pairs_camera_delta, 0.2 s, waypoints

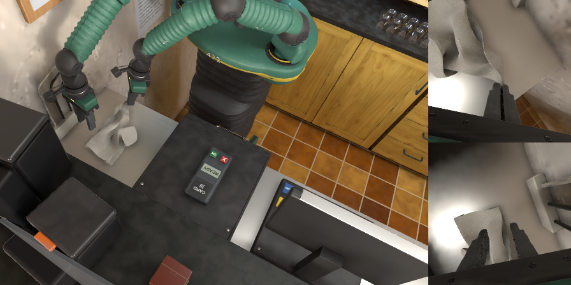R -426 -69 1114, -13 57 81, -79 -55 26, 40. L -310 -155 1241, -36 51 78, -24 -86 45, 2. Base. Camera 1966, 11 -53 -84

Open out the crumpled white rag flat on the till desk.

R: position x=+1 y=+1 z=+3 rotation rx=+0.7 ry=+0.1 rz=+0.0 grip=-4 | L: position x=+0 y=-3 z=+0 rotation rx=+0.2 ry=-0.7 rz=-1.3 grip=-2 | base forward=+0 left=+0 turn_left=+0.0
